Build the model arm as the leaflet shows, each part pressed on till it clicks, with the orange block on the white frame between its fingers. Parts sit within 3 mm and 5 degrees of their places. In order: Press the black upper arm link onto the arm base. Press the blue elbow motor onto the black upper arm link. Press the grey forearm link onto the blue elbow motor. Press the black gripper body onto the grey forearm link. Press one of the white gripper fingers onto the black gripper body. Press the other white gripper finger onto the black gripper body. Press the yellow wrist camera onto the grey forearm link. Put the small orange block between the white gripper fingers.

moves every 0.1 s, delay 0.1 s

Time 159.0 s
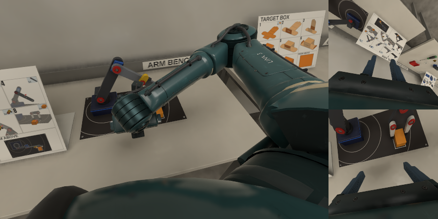C548 R476606325488586549597500524110e542547342 L384518274474582550420511441040e371525200 E468548

done
